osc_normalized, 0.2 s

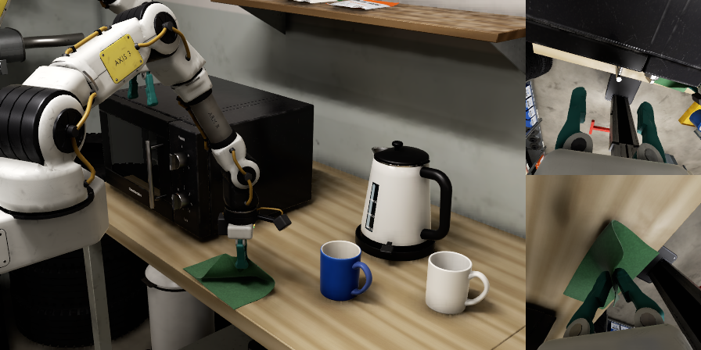R 462 -108 922, 0 0 -100, -69 -72 0, 2. L 467 255 1184, 0 0 -100, 0 -100 0, 72. Camera -245 -1017 1552, 60 71 -36, 77 -64 0

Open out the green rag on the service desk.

[0.000, 0.000, 0.000, 0.000, 0.000, 0.000, 1.00, 0.000, 0.000, 0.000, 0.000, 0.000, 0.000, -1.00]
